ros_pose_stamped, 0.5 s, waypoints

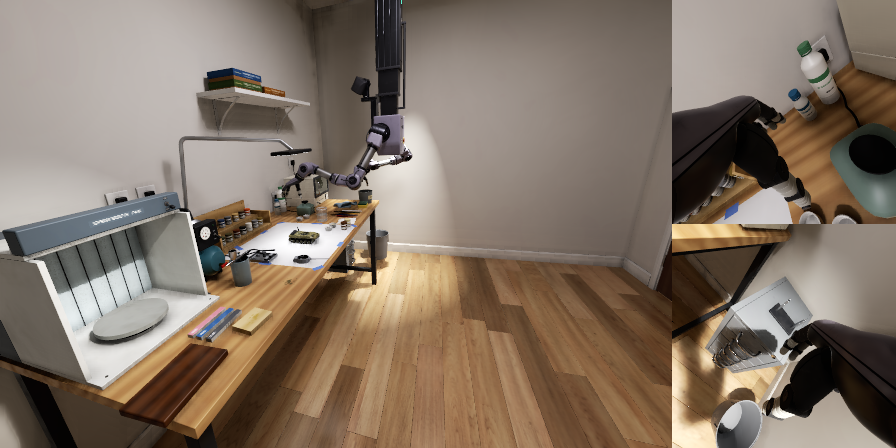R 313 -427 210, -13 -22 -97, 98 10 -15, 72, tips 15 3 124, 24 90 126, 5 90 125, -11 40 66, -27 37 60. L 595 408 293, 9 2 -100, -99 5 -9, 96, tips 15 12 123, 26 -105 124, 5 -106 125, -16 -106 122, -40 -102 103. Base. Camera -301 2080 664, 32 -90 -30, -95 -32 -6
right_pose: {position: {x: 0.3129, y: -0.4273, z: 0.2097}, orientation: {x: 0.660, y: 0.740, z: -0.125, w: 0.025}}
right_gripper: {position: 0.0719}
right_thumb: {thumb_x: 0.0152, thumb_y: 0.0030, thumb_z: 0.1242}
right_index: {index_x: 0.0244, index_y: 0.0898, index_z: 0.1258}
right_middle: {middle_x: 0.0050, middle_y: 0.0901, middle_z: 0.1253}
right_ring: {ring_x: -0.0113, ring_y: 0.0399, ring_z: 0.0663}
right_little: {little_x: -0.0270, little_y: 0.0374, little_z: 0.0597}
left_pose: {position: {x: 0.5953, y: 0.4081, z: 0.2928}, orientation: {x: -0.690, y: 0.722, z: -0.026, w: 0.040}}
left_gripper: {position: 0.0960}
left_thumb: {thumb_x: 0.0150, thumb_y: 0.0120, thumb_z: 0.1231}
left_index: {index_x: 0.0259, index_y: -0.1054, index_z: 0.1244}
left_middle: {middle_x: 0.0050, middle_y: -0.1062, middle_z: 0.1253}
left_ring: {ring_x: -0.0161, ring_y: -0.1063, ring_z: 0.1217}
left_little: {little_x: -0.0397, little_y: -0.1020, little_z: 0.1032}
base: {forward: 0.0000, left: 0.0000, turn_left: 0.000}

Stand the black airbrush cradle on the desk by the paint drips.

right_pose: {position: {x: 0.3448, y: -0.5088, z: 0.1680}, orientation: {x: 0.548, y: 0.803, z: -0.235, w: -0.012}}
right_gripper: {position: 0.0549}
right_thumb: {thumb_x: 0.0152, thumb_y: 0.0135, thumb_z: 0.1243}
right_index: {index_x: 0.0238, index_y: 0.0811, index_z: 0.1248}
right_middle: {middle_x: 0.0050, middle_y: 0.0797, middle_z: 0.1248}
right_ring: {ring_x: -0.0112, ring_y: 0.0397, ring_z: 0.0661}
right_little: {little_x: -0.0267, little_y: 0.0375, little_z: 0.0596}
left_pose: {position: {x: 0.5936, y: 0.3815, z: 0.3395}, orientation: {x: -0.663, y: 0.741, z: -0.058, w: 0.089}}
